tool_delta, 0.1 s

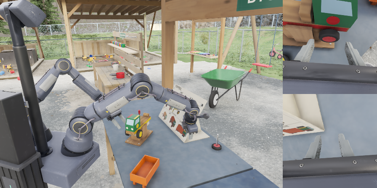R 259 619 1043, 6 92 38, 17 36 -92, 36. L -146 604 1164, 62 68 -39, -48 -7 -88, 66. Base. Camera 715, -1 32 95, 100 4 0

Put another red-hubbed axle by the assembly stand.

R536508497491516493500 L500500500 B500500500
